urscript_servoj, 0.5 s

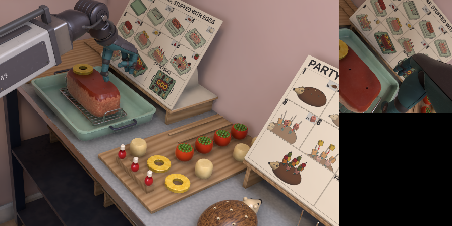R joints -19 103 27 -4 -66 2, 620 203 159, 2 -4 -100, 96 29 0, 74, tips 15 3 122, 23 92 122, 6 92 123, -9 31 78, -18 32 70. Torso joints 605. Base. Camera 82 -802 731, 51 69 -52, 84 -53 12
servoj([-0.3363, 1.7981, 0.027, -0.0647, -1.1520, 0.0313])
rq_move(52)
set_thumb([0.015, 0.003, 0.122])
set_index([0.023, 0.092, 0.122])
set_middle([0.006, 0.092, 0.123])
set_ring([-0.009, 0.031, 0.078])
set_little([-0.018, 0.032, 0.070])
set_torso([0.605])
set_base([0.000, 0.000, 0.0000])

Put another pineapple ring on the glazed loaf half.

servoj([-0.0591, 1.7877, 0.021, 0.2285, -1.1775, -0.4589])
rq_move(53)
set_index([0.023, 0.092, 0.123])
set_little([-0.018, 0.033, 0.070])
